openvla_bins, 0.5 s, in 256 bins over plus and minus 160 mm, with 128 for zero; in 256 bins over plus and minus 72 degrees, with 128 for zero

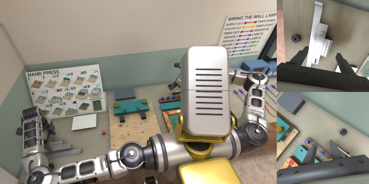R 224 -37 1078, -42 45 79, 52 -59 61, 40. L -440 247 837, 2 73 68, -17 -67 72, 84. Base. Camera 814, -3 -73 -68

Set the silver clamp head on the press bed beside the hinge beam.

162 118 137 132 95 115 93 128 128 128 128 128 128 194 128 128 128
